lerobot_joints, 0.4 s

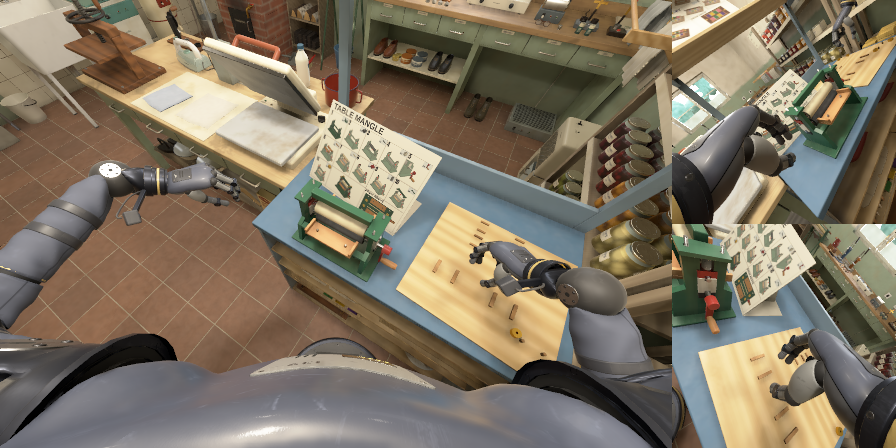R joints -31 32 22 136 40 -71 6, 344 -332 196, 0 6 -100, 100 9 1, 40, tips 15 19 124, 23 74 125, 6 74 125, -10 40 66, -22 39 60. L joints 9 62 -15 95 121 -58 -73, 480 301 251, 17 -40 -90, -37 82 -43, 20, tips 15 -30 125, 24 -64 126, 7 -64 126, -10 -40 66, -22 -39 59. Torso joints 911. Base. Camera 118 4 747, 52 3 -85, 6 -100 0
{"right_j1.pos": -30.7, "right_j2.pos": 31.8, "right_j3.pos": 22.0, "right_j4.pos": 136.5, "right_j5.pos": 39.9, "right_j6.pos": -71.2, "right_j7.pos": 5.6, "right_grip.pos": 41, "right_thumb_x.pos": 14.9, "right_thumb_y.pos": 19.3, "right_thumb_z.pos": 124.4, "right_index_x.pos": 23.3, "right_index_y.pos": 74.0, "right_index_z.pos": 124.9, "right_middle_x.pos": 6.1, "right_middle_y.pos": 73.7, "right_middle_z.pos": 124.8, "right_ring_x.pos": -9.9, "right_ring_y.pos": 40.2, "right_ring_z.pos": 66.4, "right_little_x.pos": -21.6, "right_little_y.pos": 39.3, "right_little_z.pos": 59.8, "left_j1.pos": 9.4, "left_j2.pos": 62.2, "left_j3.pos": -14.8, "left_j4.pos": 95.2, "left_j5.pos": 120.7, "left_j6.pos": -58.3, "left_j7.pos": -73.2, "left_grip.pos": 20, "left_thumb_x.pos": 14.6, "left_thumb_y.pos": -29.6, "left_thumb_z.pos": 124.6, "left_index_x.pos": 23.9, "left_index_y.pos": -64.1, "left_index_z.pos": 125.6, "left_middle_x.pos": 6.7, "left_middle_y.pos": -64.3, "left_middle_z.pos": 125.8, "left_ring_x.pos": -9.8, "left_ring_y.pos": -40.5, "left_ring_z.pos": 66.0, "left_little_x.pos": -21.5, "left_little_y.pos": -39.2, "left_little_z.pos": 59.4, "t1.pos": 911.0, "forward.pos": 0.0, "left.pos": 0.0, "turn_left.pos": 0.0}

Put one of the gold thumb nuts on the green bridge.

{"right_j1.pos": -36.8, "right_j2.pos": 17.7, "right_j3.pos": 28.8, "right_j4.pos": 133.8, "right_j5.pos": 22.5, "right_j6.pos": -68.0, "right_j7.pos": 16.6, "right_grip.pos": 41, "right_thumb_x.pos": 15.4, "right_thumb_y.pos": 19.2, "right_thumb_z.pos": 124.1, "right_index_x.pos": 23.3, "right_index_y.pos": 74.2, "right_index_z.pos": 124.9, "right_middle_x.pos": 6.1, "right_middle_y.pos": 73.9, "right_middle_z.pos": 124.9, "right_ring_x.pos": -9.5, "right_ring_y.pos": 40.3, "right_ring_z.pos": 66.3, "right_little_x.pos": -21.4, "right_little_y.pos": 39.3, "right_little_z.pos": 59.9, "left_j1.pos": 9.4, "left_j2.pos": 62.2, "left_j3.pos": -14.9, "left_j4.pos": 95.2, "left_j5.pos": 120.6, "left_j6.pos": -58.3, "left_j7.pos": -73.2, "left_grip.pos": 21, "left_thumb_x.pos": 14.6, "left_thumb_y.pos": -29.1, "left_thumb_z.pos": 124.5, "left_index_x.pos": 23.9, "left_index_y.pos": -64.5, "left_index_z.pos": 125.6, "left_middle_x.pos": 6.7, "left_middle_y.pos": -64.7, "left_middle_z.pos": 125.7, "left_ring_x.pos": -9.8, "left_ring_y.pos": -40.2, "left_ring_z.pos": 65.3, "left_little_x.pos": -21.1, "left_little_y.pos": -39.0, "left_little_z.pos": 59.4, "t1.pos": 911.0, "forward.pos": 0.0, "left.pos": -0.1, "turn_left.pos": 0.0}
